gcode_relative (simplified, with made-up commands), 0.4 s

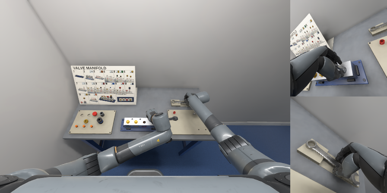R 649 -350 15, -1 0 -100, 100 -4 -1, 26, tips 17 26 124, 25 68 125, 6 68 124, -13 40 67. L 449 -56 92, 0 -1 -100, -93 -36 1, 21, tips 16 -28 124, 25 -66 125, 6 -65 125, -13 -41 66. Base. Head 0 52. Camera 126 0 752, 62 0 -78, 0 -100 0

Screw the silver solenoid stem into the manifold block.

T1 G91 G1 X0.0 Y0.0 Z0.0 A0.0 B0.0 C0.0 S25.9
T2 G91 G1 X-0.1 Y-0.4 Z0.2 A0.2 B-0.2 C16.8 S20.6
